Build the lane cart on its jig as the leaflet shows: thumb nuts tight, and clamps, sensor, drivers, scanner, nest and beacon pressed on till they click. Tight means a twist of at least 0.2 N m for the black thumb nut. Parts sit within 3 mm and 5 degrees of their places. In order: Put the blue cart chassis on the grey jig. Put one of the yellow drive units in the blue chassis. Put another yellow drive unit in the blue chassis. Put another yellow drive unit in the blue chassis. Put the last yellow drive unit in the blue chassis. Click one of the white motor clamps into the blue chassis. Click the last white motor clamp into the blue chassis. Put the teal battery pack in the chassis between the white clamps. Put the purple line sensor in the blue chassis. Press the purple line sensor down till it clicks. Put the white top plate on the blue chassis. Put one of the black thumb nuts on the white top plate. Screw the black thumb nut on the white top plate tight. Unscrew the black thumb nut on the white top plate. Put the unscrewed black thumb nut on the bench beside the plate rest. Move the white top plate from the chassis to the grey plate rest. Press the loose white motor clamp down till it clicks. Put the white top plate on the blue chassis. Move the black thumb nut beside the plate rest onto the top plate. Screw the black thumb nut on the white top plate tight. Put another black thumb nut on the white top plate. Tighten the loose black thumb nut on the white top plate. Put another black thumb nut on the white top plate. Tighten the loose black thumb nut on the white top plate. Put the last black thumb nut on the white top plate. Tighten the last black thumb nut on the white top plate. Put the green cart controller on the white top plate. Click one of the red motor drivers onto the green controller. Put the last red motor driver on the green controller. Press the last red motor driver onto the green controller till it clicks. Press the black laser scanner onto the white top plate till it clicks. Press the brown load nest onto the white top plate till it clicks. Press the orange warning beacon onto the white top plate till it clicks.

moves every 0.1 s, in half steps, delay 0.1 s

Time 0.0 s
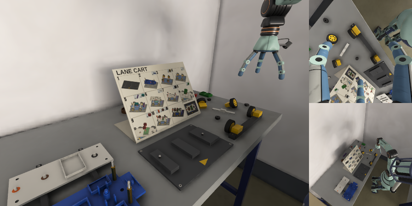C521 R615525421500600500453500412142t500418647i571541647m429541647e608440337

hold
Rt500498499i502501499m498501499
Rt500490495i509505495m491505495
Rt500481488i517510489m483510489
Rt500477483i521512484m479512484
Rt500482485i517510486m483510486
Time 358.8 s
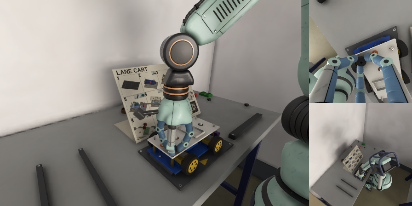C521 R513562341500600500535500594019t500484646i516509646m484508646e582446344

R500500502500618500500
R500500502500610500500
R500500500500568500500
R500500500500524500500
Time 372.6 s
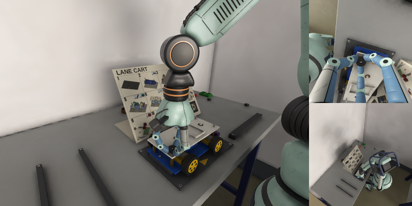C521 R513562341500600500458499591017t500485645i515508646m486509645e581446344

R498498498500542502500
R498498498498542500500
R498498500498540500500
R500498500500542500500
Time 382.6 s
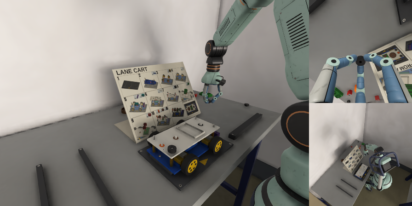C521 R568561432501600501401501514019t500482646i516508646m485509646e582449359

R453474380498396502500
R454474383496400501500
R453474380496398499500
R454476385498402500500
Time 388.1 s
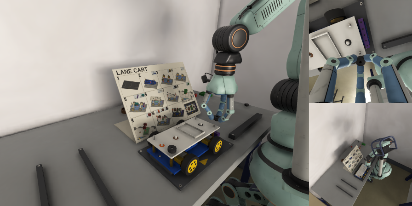C521 R556554375500600500599500486019t500483646i516509646m485509646e626445392

R498506502500488500500
R497510504500482500500
R497510505500480500500
R497510504500480500500
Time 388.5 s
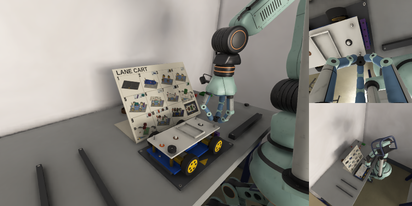C521 R555556375500600500600500493019t500483646i516509646m485509646e625445392

R495510503500480500500
R497508504
R500504502500496500500
R500504500
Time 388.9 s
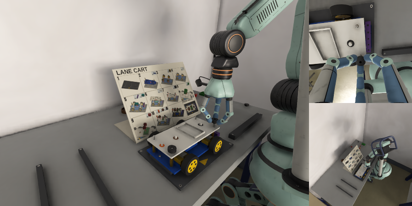C521 R554558376500600500600500506019t500483646i516509646m485509646e623444391

R500508500
R500512500
R500512500
R500510500
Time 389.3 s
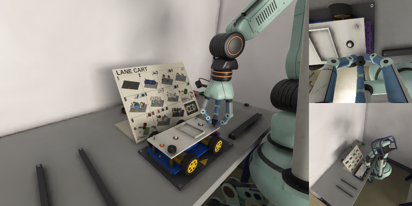C521 R555559376500600500600500507019t500483646i516509646m485509646e622444391

R500508500
hold
R500502500
Ri488492494m512493494
hold
R500502500500520500500t500511495i486491493m514492493
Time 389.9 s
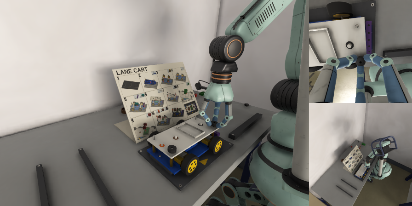C521 R554561376500600500600500507019t500483646i515509646m484509646e620444391

R500502500500564500500i485491492
R500502500500598500500t500512495
R500502500500612500500m513490493
R502502500500614500500
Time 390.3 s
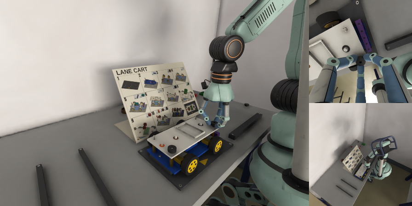C521 R554561376500600500590500456019t500483646i516508646m485510646e621444391

R502502500500612500500
R502502500500614500500i484493492
R502502500500612500500
R502502498500614498500
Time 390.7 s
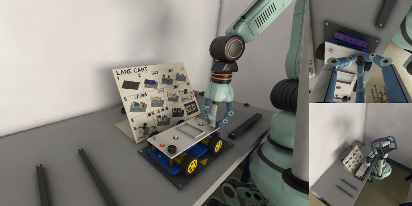C521 R554561376499600500537500407019t500483646i516508646m485509646e621444391

R502502498500614498500
R500504498500614500500
R500502498500612500500
R500502498500614500500
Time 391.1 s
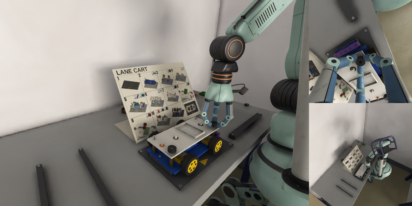C521 R555561376500600500455500411019t500483646i515508646m485509646e621444391

R500504498500612500500
R500502498500610500500
R500502498500610500500
R500504500498612500500
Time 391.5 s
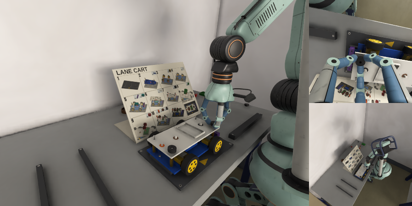C521 R555561376500600500403500475019t500483646i515508646m484509646e621444391

R500502500498614500500
R500502498500612500500
R500504498500612500500
R500502500500612500500
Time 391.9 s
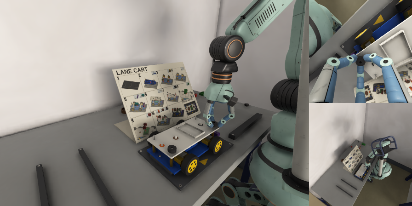C521 R555561376500600500417500556019t500483646i515508646m484509646e621444391

R500502500500614500500i485493492m514490491
R500504500500614500500
R500504500500610500500
R500502500500610500500
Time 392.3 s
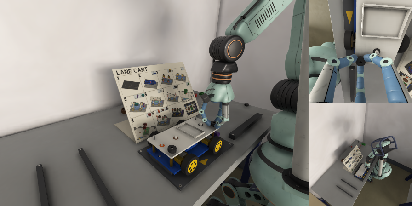C521 R554561376500600500487500599019t500483646i515509646m485509646e620444391

R500502500500610500500
R500502500500612500500
R500502500500612500500
R500502500502592500500
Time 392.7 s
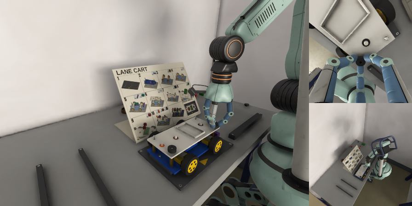C521 R554561376500600500565500576019t500483646i515509646m485509646e621444391

R500502500502546500500
hold
hold
R500502500500496500500t500509495i487494494m511492494
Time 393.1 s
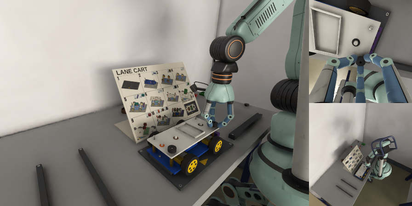C521 R554561376499600500591500542019t500483646i515509646m485509645e621444391

R500502500500492500500t500504498i495498498m504497498
R500502500500486500500t500499500i501500500m499500500
R500502500500476498500t500497500i503501500m498501500
R500502498500438498500t500496500i503501500m497502500
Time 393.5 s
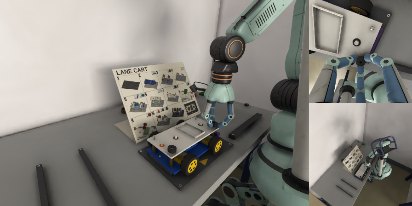C521 R554561376499600500588500547021t500482646i516510646m484509646e621444391

R500502498500400500500
R500500500498384500500i501501500m499501500
R500500500498384500500t500499500i501501500
R500500500500382500500t500498500i502501500m499501500
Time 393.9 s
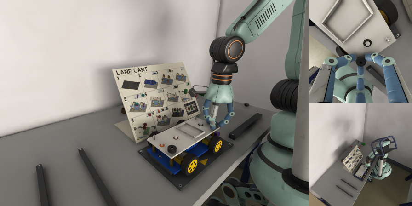C521 R554562375500600500543500590027t500478646i519511646m481511646e620444391

R502500498500382500500t500498501m499501501
R502498498500384500500
R502498500500382500500
R502500502500380500500m499500500
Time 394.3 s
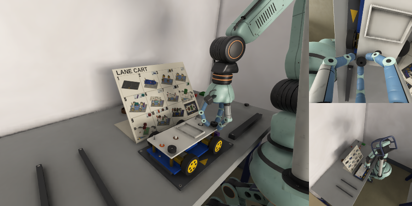C521 R555561375500600500457500590031t500476646i521512646m480512647e621444391

R502500502500380500500
R500500502500382500500
R500500502500384500500
R500500502500382498500
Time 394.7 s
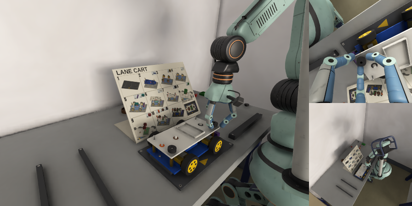C521 R555561376499600500402499522032t500476647i521512646m479512647e621444391

R500500502500382498500
R498500502500382500500
R498500502500382500500
R500500500500384500500
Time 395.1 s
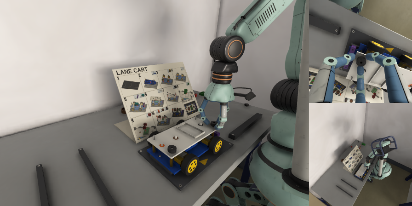C521 R555561376500600500422500438032t500476647i521512646m479512647e621444391

R498500500500380500500
R498500500500384500500
R498500500500380500500
R498500500500384500500
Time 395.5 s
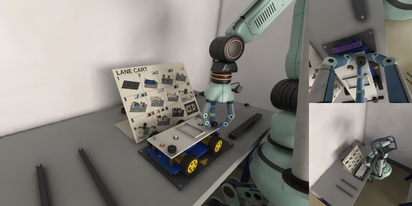C521 R554561376500600500499500400032t500476647i521512646m479512647e621444391

R498500500500382500500
R498500498500382500500
R498500498500382500500
R500500498500384500500
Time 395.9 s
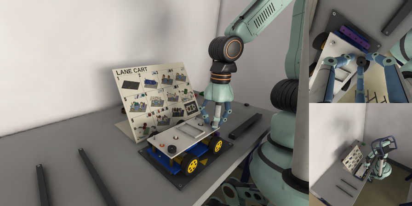C521 R554561376500600500578500437032t500476647i521512646m479512647e620444391

R500500498500392500500
R500500500500430502500
hold
R500500500500496500500
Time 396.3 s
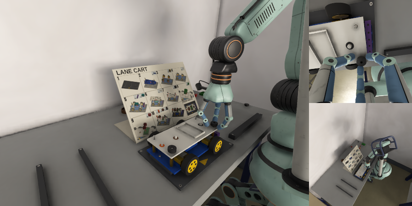C521 R554561375500600500600500505032t500476647i521512646m479512647e620444391

hold
R500500500t500505500i496498500m504498500
R500500500500504500500
R500500500500508500500t500505500i496498500m504498500
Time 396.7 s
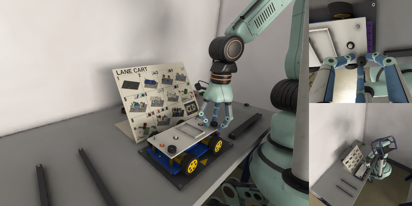C521 R554561375500600500600500507030t500477647i520511646m480512647e620444391

R500498500500510500500t500505500i499500500m505497500
R500498500500510500500t500505500i500501500
R500500500500514500500t500505500m501500500
R500500500500524500500t500504498i493496497m506497497
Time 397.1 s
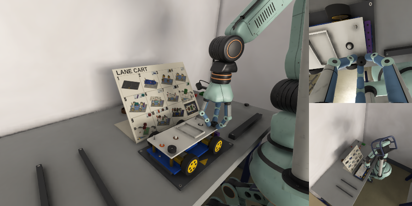C521 R554561376500600500600500500022t500483647i519510647m484510647e620444391

R502500502500560500500t500507496i488493495m510494494
R502502502500596500500t500506496i489494495m509494495
R502500502500614500500t500507496i489495495m510493495
R502500502500614500500t500509496i488495494m511492494
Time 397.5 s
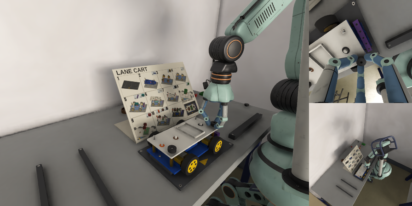C521 R554561376500600500590500457020t500484647i517509646m485510646e620444391

R502500502500616500500t500510495i486494493m513491493
R502500502500620500500t500511495i485493493m514491492
R502500500500618500500t500512494i484492492m516490491
R502500500500618500500
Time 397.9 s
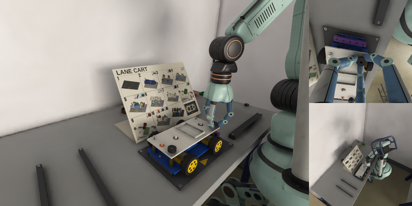C521 R554561376500600500525500403019t500484646i517509646m485509646e621444391

R502500500500616500500
R502500498500618500500
R502500498500618500500
R502500498500618500500
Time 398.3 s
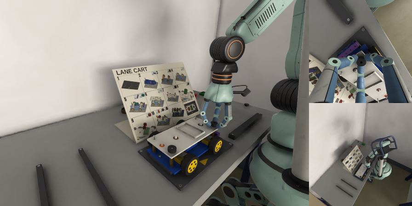C521 R555561376499600500441500419019t500484646i517509646m485509646e621444391

R502500498498616500500
R500500498498616500500
R501500496500616500500
R501500496500616500500
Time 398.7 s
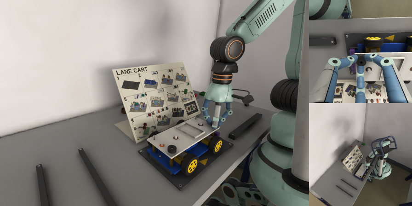C521 R555562376500600500400500496019t500484646i517509646m485509646e621444391

R500500498500618500500
R498500498500618500500
R498500498500618500500
R498500498500616500500
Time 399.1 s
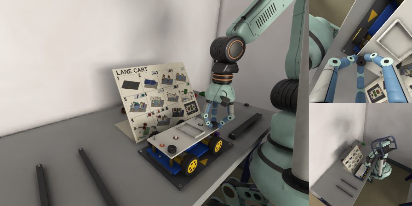C521 R555562375500600500434500575019t500484646i517509646m485509646e621444391

R498500498500618500500
R498500500500620500500
R498500500500616500500
R498500500500618500500
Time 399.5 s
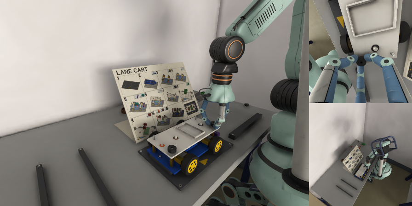C521 R555562375500600500516500599019t500484646i517509646m485509646e620444391

R498500502500616500500
R498500502502608500500i483493492m515489491
R498500500502568500500
hold
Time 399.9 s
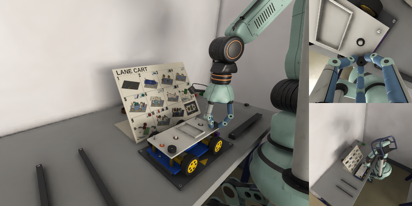C521 R554562375500600500585500553019t500484646i517509646m485509646e620444391

hold
R500500500500500500500
Rt500509496i488493494m512492493
R500500500500496500500t500503499i496498498m504497498
R500500500500492500500t500499500i501501500m499501500
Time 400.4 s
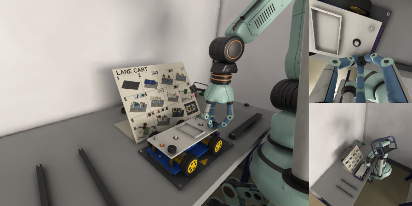C521 R554562375500600500590500543019t500484646i516510646m485509646e620444391

R500500500500486500500t500497500i503502500m497502500
R500500500500476500500t500495500i504502500m496502500
R500500500500440500500
R502500498500402500500t500496500i501500500
